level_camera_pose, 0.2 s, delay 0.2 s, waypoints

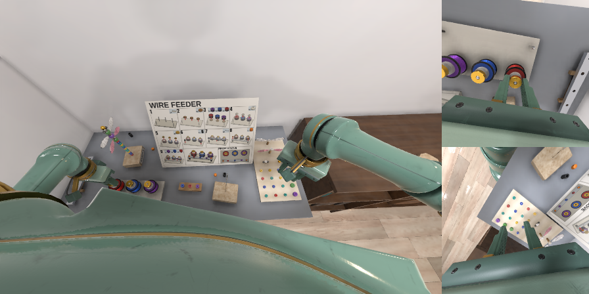R 215 446 170, 0 100 0, -80 0 60, 36. L -432 566 178, 0 100 0, -99 0 10, 25. Base. Head 12 59. Camera 639, 0 86 52, 100 0 0
R554612293500600500420500560036 L392642294500600500401500510025 B500500500 E500500

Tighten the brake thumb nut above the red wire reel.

R554612293500600500421500561035 L392641295500600500443500582000 B500500499
